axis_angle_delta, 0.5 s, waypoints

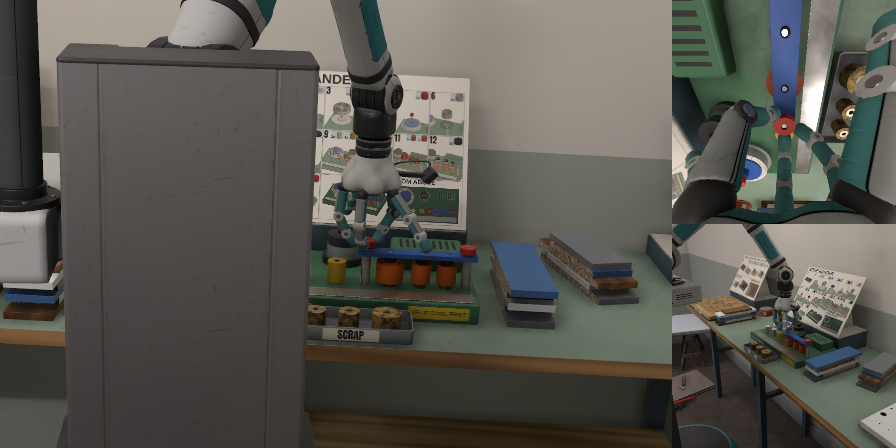R 480 -293 83, 1 0 -100, -48 88 0, 26, tips 0 -20 147, 113 -37 129, 12 17 146, -12 17 147, -113 -37 129. Base. Camera -1178 -19 646, 94 -12 -31, -11 -99 5

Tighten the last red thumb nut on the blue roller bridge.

position: 0.0 0.0 0.0; rotation: 0.01 0.00 -1.00 59.8; gripper: 0.8; thumb: 0.0 1.7 -0.9; index: -0.6 0.2 0.5; middle: -0.9 -1.1 -0.7; ring: 0.9 -1.3 -0.8; little: 0.7 0.2 0.6
base: 0.0 0.0 0.0
